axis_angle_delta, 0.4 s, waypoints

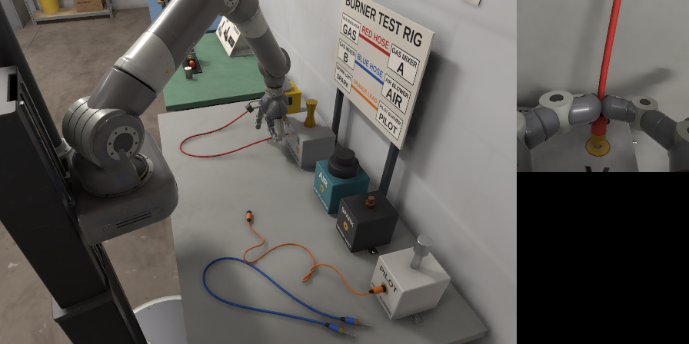R 605 286 61, 1 0 -100, 15 99 0, 0, tips 0 -14 159, 30 95 176, 0 8 162, -30 95 176. Base. Camera 60 -673 804, 34 69 -64, 89 -46 -2

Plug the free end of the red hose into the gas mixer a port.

position: 1.3 -0.3 0.1; rotation: -0.06 -0.68 0.73 0.8; thumb: 0.0 1.8 -1.3; index: 0.0 0.0 0.0; middle: 0.0 -3.1 -2.4; ring: 0.0 0.0 0.0
base: 0.0 0.0 0.0
